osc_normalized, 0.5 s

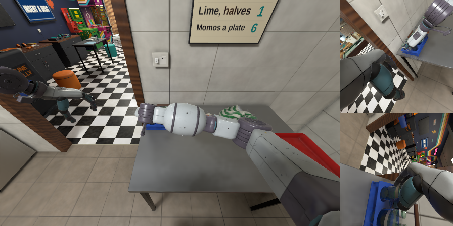R 706 136 961, 52 -32 -79, 53 85 0, 49, tips 22 20 153, 30 87 154, 6 91 154. L 580 432 1114, 0 0 -100, -82 57 0, 80, tips 22 -8 153, 30 -108 155, 5 -108 154. Base. Head 0 43. Camera 168 0 1501, 73 0 -68, 0 -100 0

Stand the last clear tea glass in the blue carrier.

[0.000, -0.001, -0.164, 0.000, 0.000, 0.000, 0.17, -0.010, -0.138, 0.025, -0.001, 0.086, 0.018, -0.005, 0.053, 0.012, 0.000, 0.000, 0.000, 0.000, 0.000, 0.000, -0.34, 0.000, 0.000, 0.000, 0.000, 0.000, 0.000, 0.000, 0.000, 0.000, 0.000, 0.000, 0.000, 0.000, 0.000]
